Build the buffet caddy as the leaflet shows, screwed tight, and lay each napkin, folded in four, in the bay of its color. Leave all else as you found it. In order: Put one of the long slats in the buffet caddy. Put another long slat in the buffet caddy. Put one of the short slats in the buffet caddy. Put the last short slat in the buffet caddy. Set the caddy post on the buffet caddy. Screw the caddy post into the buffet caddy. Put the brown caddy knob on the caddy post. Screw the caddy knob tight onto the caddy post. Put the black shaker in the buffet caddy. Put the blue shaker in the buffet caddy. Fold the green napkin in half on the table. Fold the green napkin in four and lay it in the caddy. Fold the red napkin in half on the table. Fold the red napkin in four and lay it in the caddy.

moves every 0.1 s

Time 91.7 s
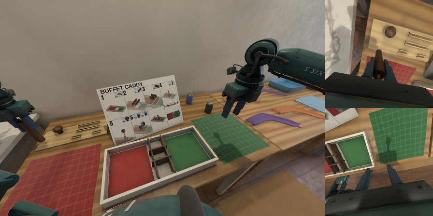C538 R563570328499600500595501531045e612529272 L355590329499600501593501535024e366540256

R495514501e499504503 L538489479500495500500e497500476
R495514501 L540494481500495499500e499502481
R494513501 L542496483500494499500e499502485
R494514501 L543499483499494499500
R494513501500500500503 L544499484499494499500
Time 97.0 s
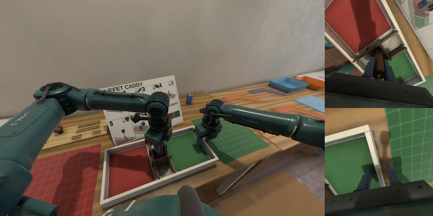C538 R549619331500600500595500531040e604551281 L495601313500600501550499587024e421545319

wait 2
R500500500
hold
R500500500500500500484
L500500501
R500500500500500500474 L500501501
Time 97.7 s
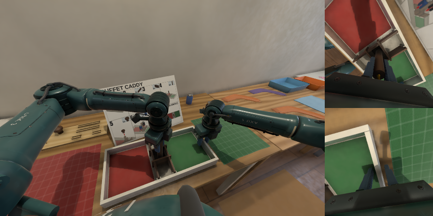C538 R549620331500600500595500531028e604551281 L495601313500600501550500587024e421545319

L500502501
R500500500500500500481 L500502500
L500502500
hold
L500502500
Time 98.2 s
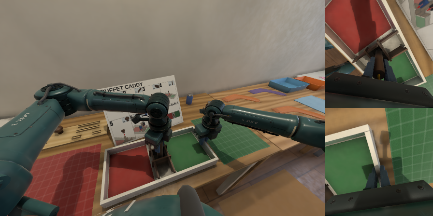C538 R549620331500600500595500531010e604551281 L495602313500600501550500587024e420546318

hold
L500501501
hold
L500501500
hold
hold
hold
L501502501
L501503501
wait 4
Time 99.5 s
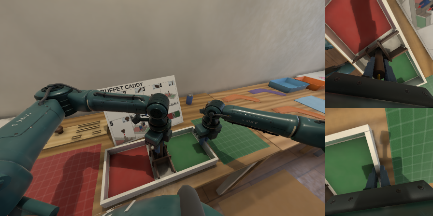C538 R549620331500600500595500531010e604551281 L495603313500600500550500587024e421546319

L501504501501518500500
L501504501501535500500
L501504501500542500500
L501504500501543500500
L500504500501543500500e500497500
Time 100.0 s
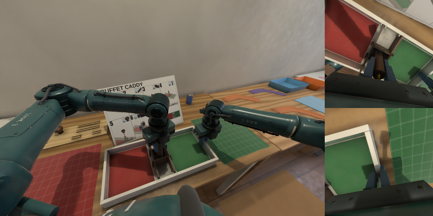C538 R549620331500600500595500531010e604551281 L495603313500600500588500548024e421546319

L500504500500543500500e500496500
L500504500500544500500
L500504500501544500500
L500504500501543500500
L500504500500543500500
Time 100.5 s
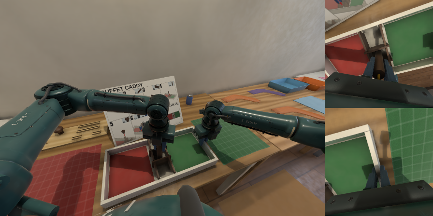C538 R549621331500600500595500531010e603551281 L496603313500600500596500472024e421545319

L500504500500543500500
L499503500501541500500e499497500
L499503500501526500500
L499503500500510500500
hold
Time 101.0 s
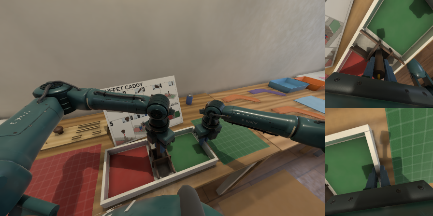C538 R549620331500600500595500531010e603551281 L496603313501600500567500426024e421544319

hold
L499503500500518500500
L499503500500535500500
L499503501501542500500
L499503501501543500500
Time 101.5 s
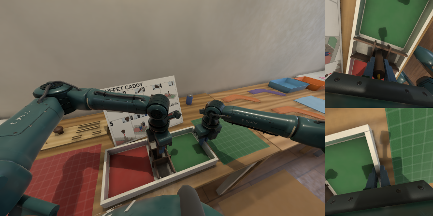C538 R549620331500600500595500531010e603551281 L496603313501600500533500406024e421544319

L499503501501543500500e499496500
L499503501501543500500
L499503501501543500500
L499503501501543500500
L499503501501543500500
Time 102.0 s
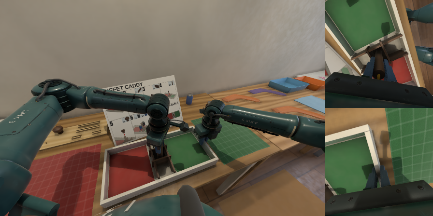C538 R549620331500600500595500531010e603551281 L496603313500600500464500407024e421543319

L499503502501543500500
L499503502501543500500e499497500
L499503502501540500500
L499503502501526500500
hold
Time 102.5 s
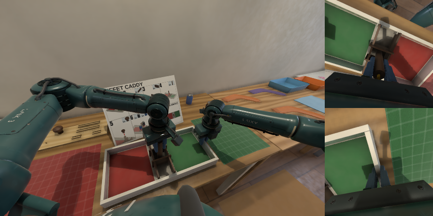C538 R549620331500600500595500531010e603551281 L496603313500600499411500455024e421542319

L499503502501502500500
hold
L499503502501503500500
L499503502501517500500
L499503502501533500500
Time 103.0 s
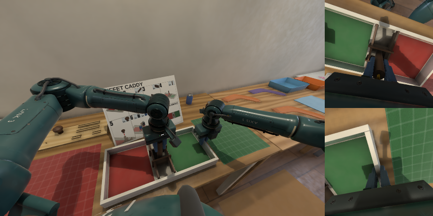C538 R549620331500600500595500531010e603551281 L496603313500600499405500468024e421542319

L499503502501541500500
L500503502501543500500e500498500
L500503502501543500500e500497500
L500503502501543500500e499499500
L500503502501543499500e499500500
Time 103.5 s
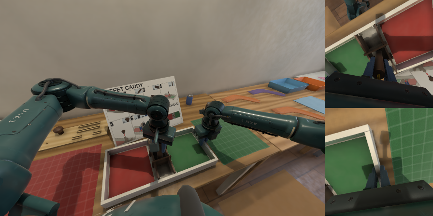C538 R549621331500600500595500531010e603551281 L495604313500600500410500543024e421542319

L500503502501543499500
L500503502501543500500
L500503502501543500500
L500503502501543499500
L501503502501541499500
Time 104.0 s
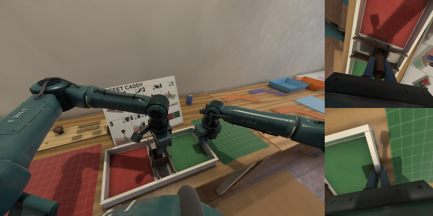C538 R549620331500600500595500531010e603551281 L495603313500600500466500594024e421541319

L501503501501526500500
L501503501501510500500
hold
hold
L500502501
L501501501500500500515
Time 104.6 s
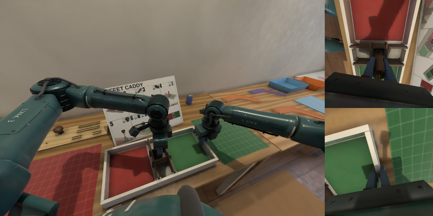C538 R549620331500600500595500531010e603551281 L495603313500600500489500599024e421541319

L501500501500500500514
hold
hold
L500500500501497500500
L500501500500478500500e499497500
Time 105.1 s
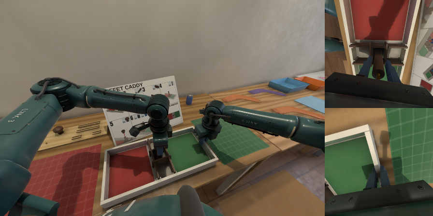C538 R549620331500600500595500531010e603551281 L495603313500600501487499599038e421541319

L500501500500457500500e499498500
L500500500500447500500e499500500
L500500500500446500500e499501500
L500499500500445499500
L500500500500445500500
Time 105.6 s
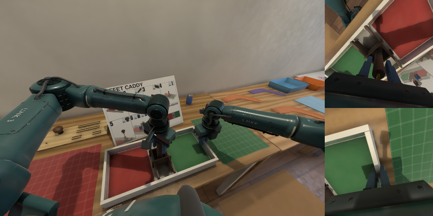C538 R549620331500600500595500531010e603551281 L495603313500600500414500552038e421541319

L500500500500445500500
L500501500500445500500e500500500
L500500500500445500500e500499501
L500500500500445500500
L500500500500445500500
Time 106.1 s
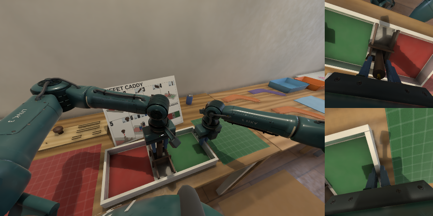C538 R549620331500600500595500531010e604551281 L496603313500600500407500464038e421542319

L500500500500445500500
L500500500500445500500e499501500
L500500500500446499500e499498500
L500500500500445499500
L500500500499445500500
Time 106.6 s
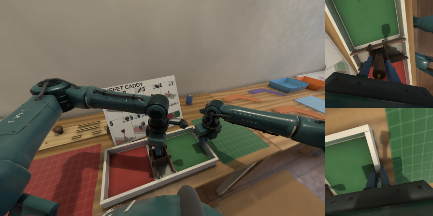C538 R549619331500600500595500531010e604551281 L496603313501600501491501400038e420542319

L500500500499445500500
L500501500500445500500
L500500500500445500500e500500500
L500500500500445500500e500499500
L500500500500446500500e500501500
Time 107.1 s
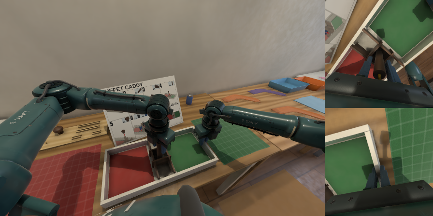C538 R549621331500600500595500531010e603551281 L495604313500600501580500439038e421544319

L500501500500445499500e499502500
L500500500500445499500
L500499500499445500500
L500499500500445500500
L500501500500445500500
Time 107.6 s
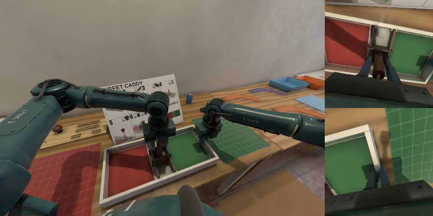C538 R549618331500600500595500531010e604550281 L495601313500600501594500535038e421543319

L500500500500445500500
L500500500500449500500
L500500500500468499500
L500500500500488499500
hold
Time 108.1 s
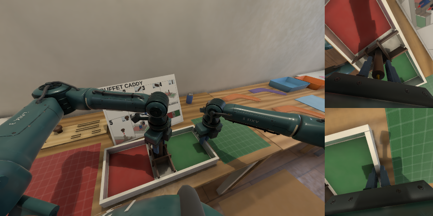C538 R549618331500600500595500531010e604550281 L495601313501600501550499587038e420545318

L501500500500500500462
hold
L500500500
hold
hold
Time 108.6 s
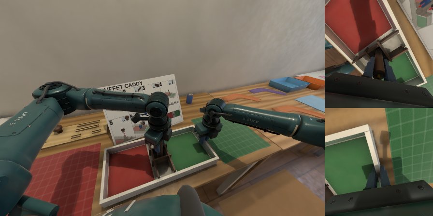C538 R549618331500600500595500531010e604550281 L495601313500600500550500587024e420545319

hold
hold
L500502501
L500503501
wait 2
L500503501501520500500
L500503501501540500500
L500503501501548500500
L500503501501548500500
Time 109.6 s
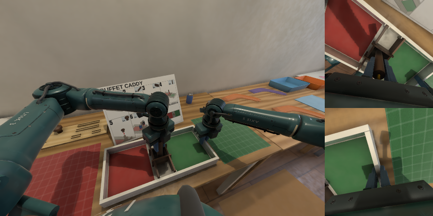C538 R549618331500600500595500531010e604550281 L495601313500600500582499557024e420545319

L500503501501548500500e501497500
L500503501501549500500
L500503501501549500500
L500503501501549500500
L500503501501549500500
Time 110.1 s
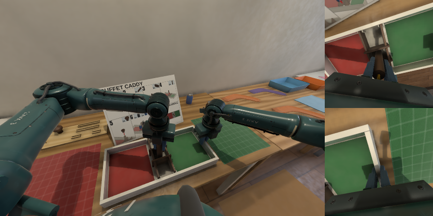C538 R549619331500600500595500531010e604550281 L496602313500600500596500472024e421545319

L500503501501549500500
L500503501501548500500e499498500
L499503501501548500500e499496500
L499503501501549500500e499497500
L499503501501549500500e499499500
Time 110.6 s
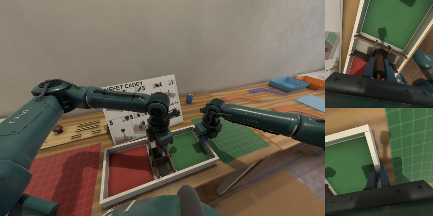C538 R549618331500600500595500531010e604550281 L496601313500600500539500408024e421542319

L499503501501549500500
L499503501501545500500
L499503501500529500500
hold
hold
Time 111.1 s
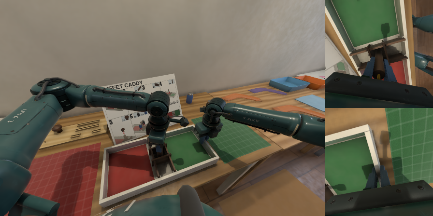C538 R549617331500600500595500531010e604550281 L496601313500600500480500402024e421542319

hold
L499503501500520500500
L499503501501540500500
L499503501501548500500e499498500
L499502502500548500500e499497500
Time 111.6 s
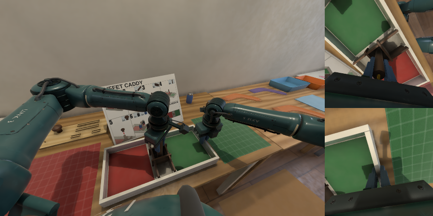C538 R549617331500600500595500531010e604550281 L496601313500600500439500421024e421541319

L499502502500549500500e499498500
L499502502500549500500e499500500
L500502502500548500500e499500500
L500502502500548500500e499500500
L500502502500548500500e499499500
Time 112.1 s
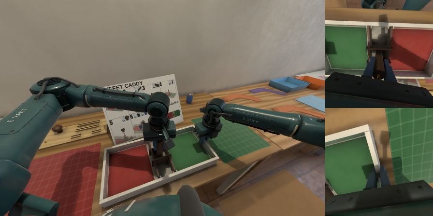C538 R549618331500600500595500531010e604550281 L496601313500600500400500497024e421541319

L500502502500549500500e499499500
L500502502500549500500
L500502502500548500500
L500502502500548500500
L500502502500549500500
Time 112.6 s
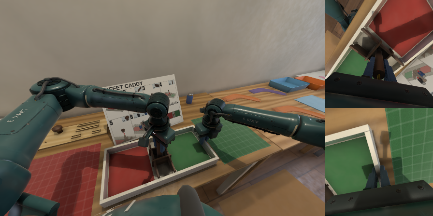C538 R549618331500600500595500531010e604550281 L495602313500600500428500569024e421541319

L500502502501549500500e500498500
L500502501501545500500e500498500
L500502501500529500500e500500500
hold
hold
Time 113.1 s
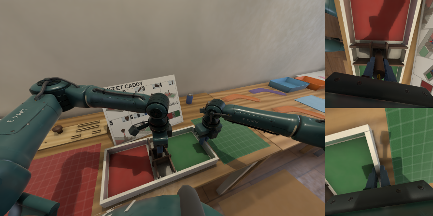C538 R549619331500600500595500531010e604550281 L495602313500600500489500599024e421541319

hold
L500501501500501500509
L500500501
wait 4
L500499501501500500509
L500498501
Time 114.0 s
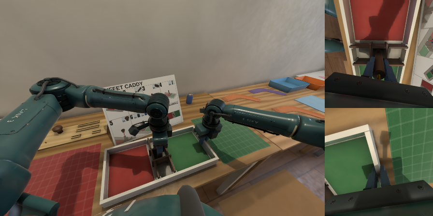C538 R549619331500600500595500531010e604550281 L495602313500600500490500599025e421541319

L500497501
L500496501
hold
hold
hold
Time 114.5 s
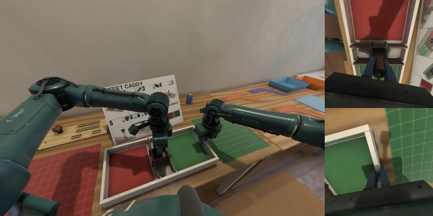C538 R549619331500600500595500531010e604550281 L495601313500600500490500599025e421541319

L500498501500500500515
L500499501500500500513
L500500500
hold
L500500499500496500500
